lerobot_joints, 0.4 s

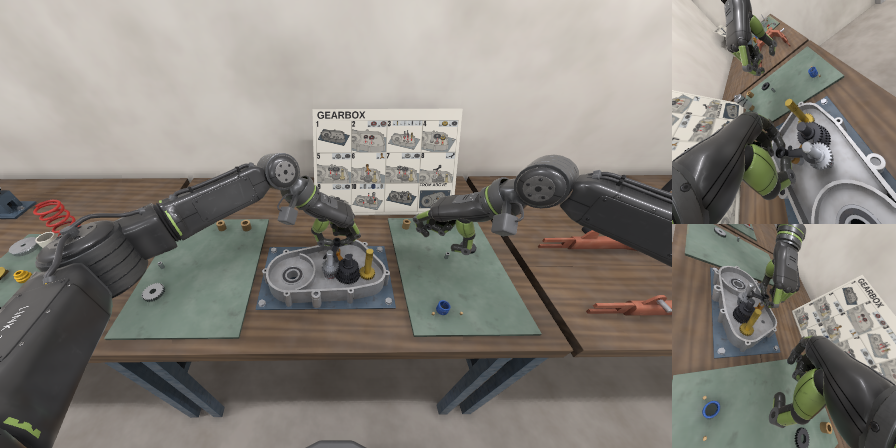R joints 85 62 -84 105 93 -55 -9, 490 -218 118, 0 0 -100, 64 77 0, 30, tips 15 16 107, 16 78 107, 6 43 74, -10 40 66, -21 39 59. L joints 76 22 -77 74 100 -63 -39, 527 -4 75, -2 -3 -100, -9 100 -2, 5, tips 18 -32 106, 18 -60 108, 6 -44 66, -10 -42 59, -22 -41 53. Torso joints 331. Base. Head 0 43. Camera 106 -2 537, 73 0 -68, 0 -100 0
{"right_j1.pos": 84.8, "right_j2.pos": 62.4, "right_j3.pos": -84.4, "right_j4.pos": 105.3, "right_j5.pos": 93.4, "right_j6.pos": -54.8, "right_j7.pos": -9.2, "right_grip.pos": 31, "right_thumb_x.pos": 15.4, "right_thumb_y.pos": 15.9, "right_thumb_z.pos": 106.9, "right_index_x.pos": 15.9, "right_index_y.pos": 78.1, "right_index_z.pos": 107.3, "right_middle_x.pos": 6.5, "right_middle_y.pos": 43.4, "right_middle_z.pos": 73.7, "right_ring_x.pos": -9.6, "right_ring_y.pos": 40.3, "right_ring_z.pos": 65.5, "right_little_x.pos": -21.2, "right_little_y.pos": 38.8, "right_little_z.pos": 59.5, "left_j1.pos": 76.3, "left_j2.pos": 22.2, "left_j3.pos": -77.2, "left_j4.pos": 74.5, "left_j5.pos": 100.2, "left_j6.pos": -63.3, "left_j7.pos": -39.2, "left_grip.pos": 5, "left_thumb_x.pos": 17.7, "left_thumb_y.pos": -32.3, "left_thumb_z.pos": 106.4, "left_index_x.pos": 18.5, "left_index_y.pos": -60.0, "left_index_z.pos": 107.6, "left_middle_x.pos": 6.4, "left_middle_y.pos": -43.9, "left_middle_z.pos": 66.5, "left_ring_x.pos": -10.4, "left_ring_y.pos": -41.6, "left_ring_z.pos": 58.9, "left_little_x.pos": -21.5, "left_little_y.pos": -40.7, "left_little_z.pos": 53.4, "t1.pos": 330.9, "forward.pos": 0.0, "left.pos": 0.0, "turn_left.pos": 0.0, "pan.pos": 0.0, "tilt.pos": 43.0}

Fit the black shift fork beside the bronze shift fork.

{"right_j1.pos": 84.8, "right_j2.pos": 62.4, "right_j3.pos": -84.4, "right_j4.pos": 105.3, "right_j5.pos": 93.4, "right_j6.pos": -54.8, "right_j7.pos": -9.2, "right_grip.pos": 31, "right_thumb_x.pos": 15.4, "right_thumb_y.pos": 15.8, "right_thumb_z.pos": 106.8, "right_index_x.pos": 15.5, "right_index_y.pos": 78.2, "right_index_z.pos": 107.3, "right_middle_x.pos": 6.5, "right_middle_y.pos": 43.4, "right_middle_z.pos": 73.8, "right_ring_x.pos": -9.7, "right_ring_y.pos": 40.3, "right_ring_z.pos": 65.6, "right_little_x.pos": -21.1, "right_little_y.pos": 38.8, "right_little_z.pos": 59.5, "left_j1.pos": 74.9, "left_j2.pos": 21.7, "left_j3.pos": -76.8, "left_j4.pos": 72.9, "left_j5.pos": 100.8, "left_j6.pos": -63.4, "left_j7.pos": -41.8, "left_grip.pos": 0, "left_thumb_x.pos": 17.7, "left_thumb_y.pos": -34.3, "left_thumb_z.pos": 105.4, "left_index_x.pos": 19.5, "left_index_y.pos": -55.0, "left_index_z.pos": 105.6, "left_middle_x.pos": 6.4, "left_middle_y.pos": -44.7, "left_middle_z.pos": 65.7, "left_ring_x.pos": -10.3, "left_ring_y.pos": -42.6, "left_ring_z.pos": 57.8, "left_little_x.pos": -21.2, "left_little_y.pos": -41.1, "left_little_z.pos": 52.9, "t1.pos": 330.9, "forward.pos": -0.2, "left.pos": -0.2, "turn_left.pos": 0.0, "pan.pos": 0.1, "tilt.pos": 43.0}
